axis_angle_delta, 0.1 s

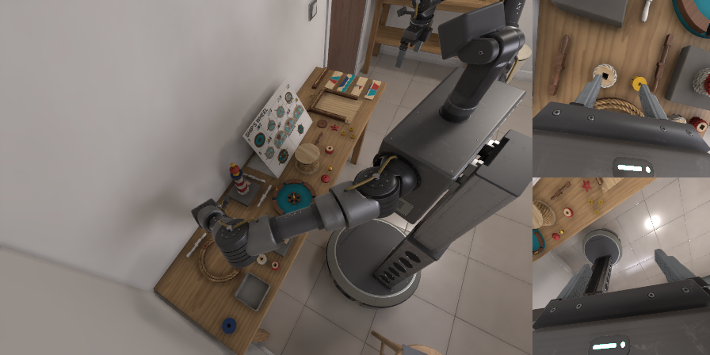R 340 -348 450, 0 0 -100, 0 -100 0, 110. L 485 530 71, 10 -34 -93, -95 -30 1, 65. Base. Camera -28 619 1118, 47 -28 -84, -67 -73 -14

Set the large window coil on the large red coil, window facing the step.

right position: -0.1 0.0 0.0
left position: 2.8 -0.3 -0.9; rotation: 0.90 0.16 -0.41 5.3
base: 0.0 0.0 0.0
